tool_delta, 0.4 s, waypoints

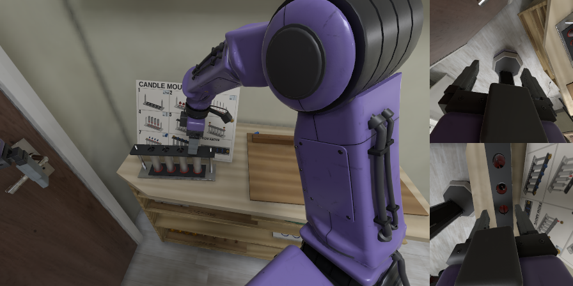R -73 412 434, -17 99 1, -3 -1 100, 58. L -412 320 195, 0 100 0, 83 0 56, 94. Base. Head -34 43. Camera 1426, 0 69 73, 100 0 0

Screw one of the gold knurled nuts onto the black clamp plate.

R355496492504494480500 L500500500500500500500 B500500500
